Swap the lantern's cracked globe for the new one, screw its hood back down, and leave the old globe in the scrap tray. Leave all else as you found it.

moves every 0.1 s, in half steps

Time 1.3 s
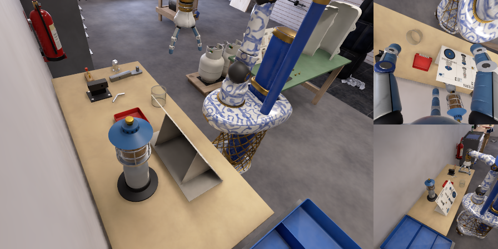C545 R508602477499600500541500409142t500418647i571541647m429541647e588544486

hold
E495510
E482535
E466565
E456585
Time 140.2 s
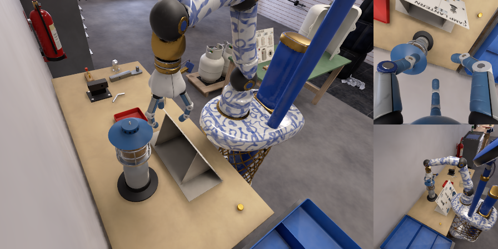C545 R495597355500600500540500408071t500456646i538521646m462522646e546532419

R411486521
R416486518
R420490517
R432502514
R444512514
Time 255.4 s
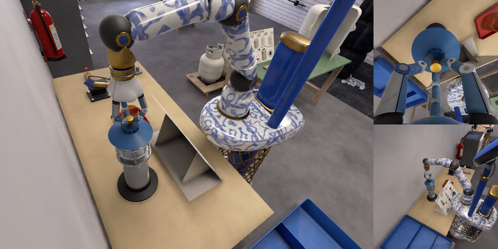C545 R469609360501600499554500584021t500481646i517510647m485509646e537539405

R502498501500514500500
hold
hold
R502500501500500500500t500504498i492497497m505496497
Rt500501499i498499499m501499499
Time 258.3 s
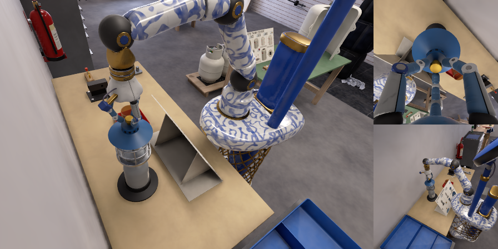C545 R469609360501600500429501570031t500477647i520512647m480512646e534540409

R500498500500440500500
R502498501498440499500
R500500500498438499500
R500500500500438500500
R501500498500438500500
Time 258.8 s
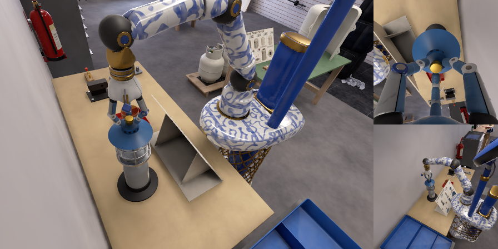C545 R470609360501600500402501520031t500477647i520512647m480512646e533540411

R500500500500438500500
R499500502500438500500
R500500500500438500500
R500500500500440500500
R500498500500440500500
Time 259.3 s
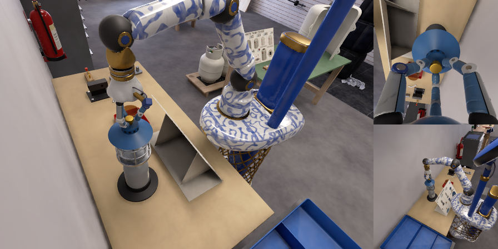C545 R470609360501600501407501463031t500477647i520512647m480512646e532540412

R498500499500438500500
R498500499500438500500
R500500500500438500500
R499500502500444500500
R502500501500468500500
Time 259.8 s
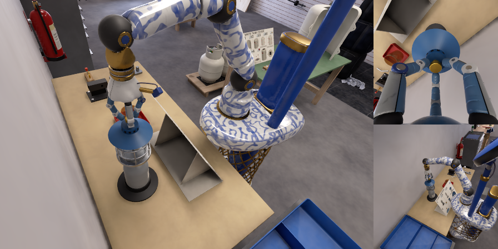C545 R469609361500600501439501420031t500477647i520512647m480512646e530541414

R500500500500490500500
R500498500
hold
hold
R502500501
hold
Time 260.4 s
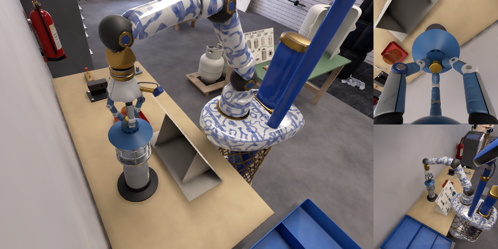C545 R470609361500600501441501420031t500477647i520512647m480512646e530541414

hold
Ri499499499
Rt500505500i495497499m504498500
Ri495497500
Rt500505500
Rt500501500i496497500m499500500
Rt500503498i496498498m504498498
Rt500506497i493495496m508495496
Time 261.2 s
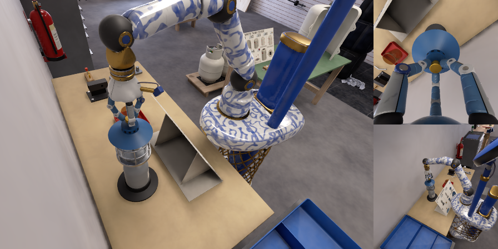C545 R470609360500600501440501420022t500481646i516509647m482510646e530541414

Rt500505498i495497497m506496498
Ri495497497
Rm505497498
hold
Rm506497497
hold
Rt500505498
Ri494496497
hold
Rm506496497
hold
Rt500506498i493496497
R500500500500508500500m507496497
R500500500500536500500
R500500500500564500500
R501500498500578500500i492496496m507495497
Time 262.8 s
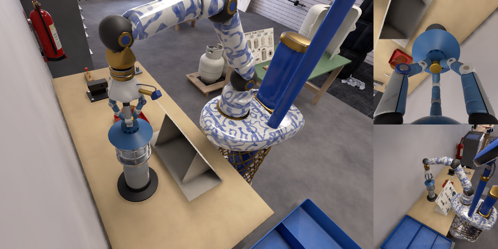C545 R470609360500600501422501437022t500482647i516509646m484510646e531540413

R500500500500580500500t500506497
R500500500500580500500m507494497
R500500500500580500500
R500498500500580500500
R500498500500578500500
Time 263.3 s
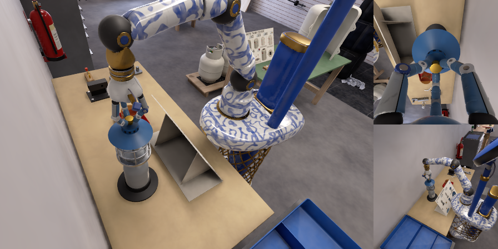C545 R470609360501600500400501507021t500481646i516509646m484510646e533540411

R500500500500580500500
R500500500500580500500
R500498500500580500500
R500498500500580500500i491497496
R502500501500580500500
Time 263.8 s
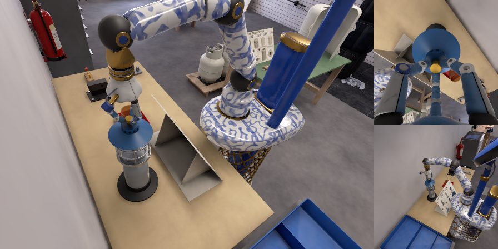C545 R469609360501600500432501573022t500481646i516509646m483510646e535540408

R502500501500578500500
R500500500502578501500
R500500500500580500500
R500500500500580500500
R502498501500580500500
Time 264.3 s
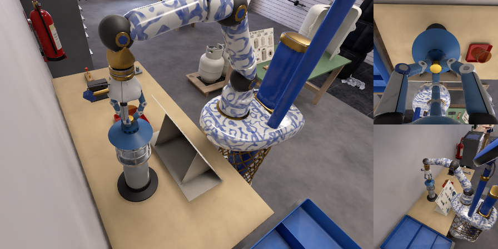C545 R469609360501600499499501600021t500482646i516509646m484510646e536540406

R502500501500580500500
R500500500500580500500
R500498500502572501500
R500498500502542501500
R500500500500514500500
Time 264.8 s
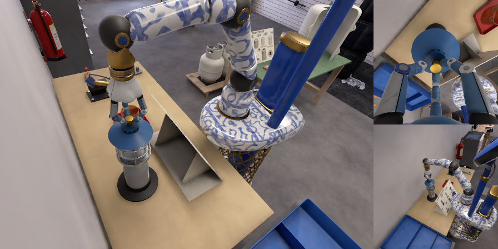C545 R469609360500600499559500581021t500482646i516509646m484510646e538540403

Ri491497496m506493496
hold
Rt500504499i494498498m505495498
Rt500501499i498499499m502499499
Rt500499500i501500500m500501500
Rt500499500i501500500m499501500
Rt500498500i502501500m498501500
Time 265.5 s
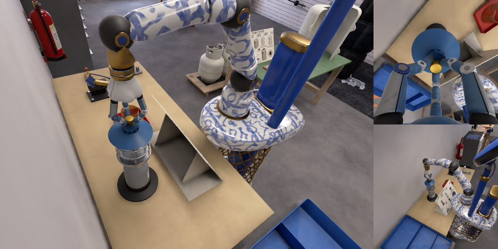C545 R469609360500600499559500581024t500480646i517510647m482511646e538540403

Rt500498500i502501500m498501500
Rt500498500
Ri502501500
Rt500499500
Rt500499500i501501500m499500500
hold
Rt500499500
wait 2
R500500500500494500500
R500500500500472500500
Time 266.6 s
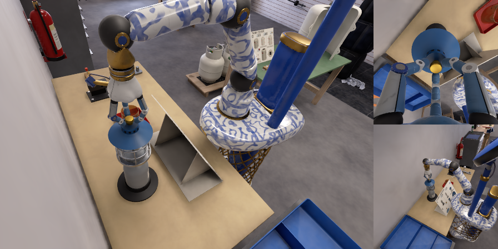C545 R469609360500600499558500581031t500477646i520512647m480512647e538540404

R500500500500450500500
R502498501500440500500
R502498501500438500500
R500500500500438500500
R500500500500438500500
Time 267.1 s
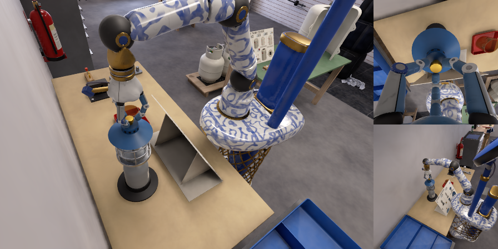C545 R469609360501600499515500599031t500476646i520512647m480512647e537540405

R499500502500438500500
R502500501498438499500
R500500500498438499500
R500500500500438500500
R500500500500440500500
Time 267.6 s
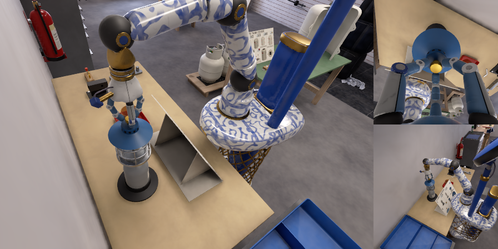C545 R469609360501600500452501588031t500476646i520512647m480512647e536540407

R500498500500440500500
R500498500500438500500
R498500501500438500500
R498500501500438500500
R500500500500438500500
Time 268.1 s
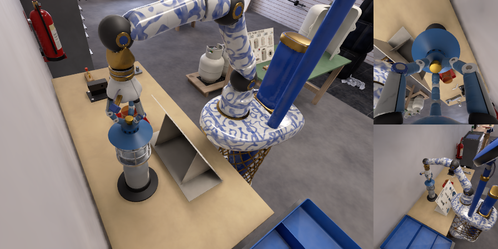C545 R469609360501600500415501552031t500476646i520512647m480512647e534540409

R502500501500438500500
R502500501500438500500
R500500500498440499500
R500500500500440500500
R500498500500438500500
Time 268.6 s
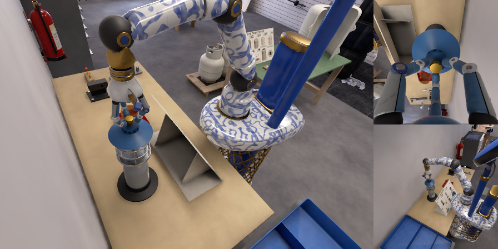C545 R469609360501600500400501492031t500476646i520512647m480512647e533540410

R501498498500438500500
R500500500500438500500
R500500500500438500500
R500500500500438500500
R499500502500440500500
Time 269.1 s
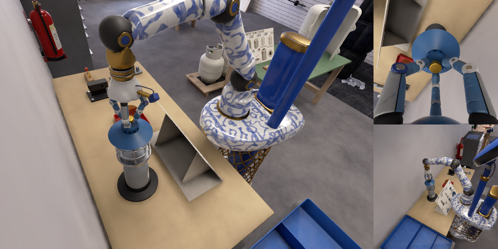C545 R470609360500600501422500438031t500476646i520512647m480512647e532540412

R500500500500444500500
R500500500500466500500
hold
hold
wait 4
Rt500503500i497498500m503498500
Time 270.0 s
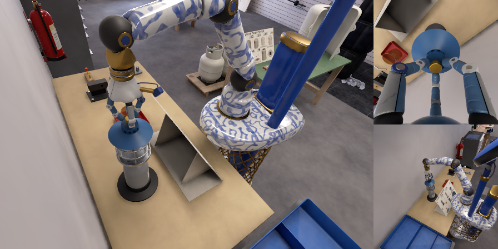C545 R469609361500600501440500420031t500476646i520512647m480512647e531540413

Rt500505500i496497500m504498500
Rm504498500
Rt500505500i496498500m504498500
Rt500501500i499499500m501499500
Rt500504498i495497497m505497497
Rt500507496i491495495m509495495
Rt500507497
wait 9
